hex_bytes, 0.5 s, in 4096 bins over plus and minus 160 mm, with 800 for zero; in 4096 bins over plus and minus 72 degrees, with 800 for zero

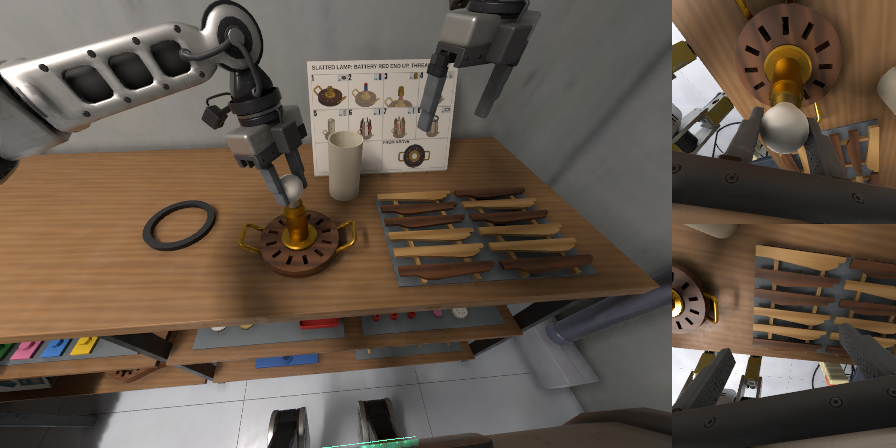R 191 152 372, 0 100 0, 91 0 41, 110. L -78 255 311, 21 97 -11, 50 -1 87, 43. Base. Head -5 48. Camera 424, 0 74 67, 100 0 0

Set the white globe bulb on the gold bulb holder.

8008008008008008000008047FE7F4887800A49A51800800800800800
